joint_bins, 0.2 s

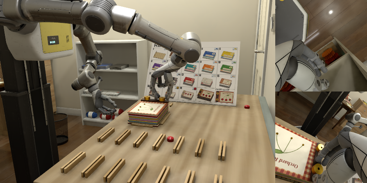R joints 89 16 -125 34 -24 94 31, 641 -44 924, 0 0 -100, -98 20 0, 28, tips 15 29 134, 25 72 136, 6 73 135, -11 44 71. L joints -14 51 -75 129 -36 -71 -93, 275 232 752, 94 0 -34, 34 1 94, 14, tips 16 -36 134, 25 -66 136, 6 -66 135, -11 -67 131. Torso joints 768. Base. Camera 915 -982 1198, -36 90 -25, 93 37 -4

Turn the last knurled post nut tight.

128 128 128 128 128 128 128 52 128 131 128 128 124 128 128 125 129 128 128 128 128 128 128 128 128 128 128 35 128 128 128 128 128 128 128 128 128 128 128 128 128 128 128 128
